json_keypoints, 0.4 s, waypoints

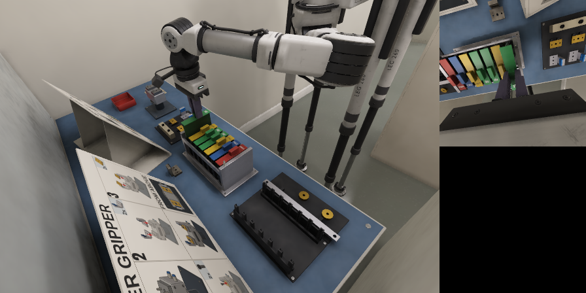R 678 -83 161, 0 0 -100, -2 -100 0, 11. Base. Camera 940 423 535, -39 -62 -68, -77 62 -12
{"arm": {"points": [678.8, -83.8, 280.9, 678.6, -67.9, 161.0, 677.9, -98.9, 160.9]}, "base": [0.0, 0.0, 0.000]}

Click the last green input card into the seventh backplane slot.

{"arm": {"points": [679.1, -83.4, 269.7, 678.8, -73.0, 149.8, 678.3, -93.1, 149.7]}, "base": [-0.2, -0.1, 0.000]}
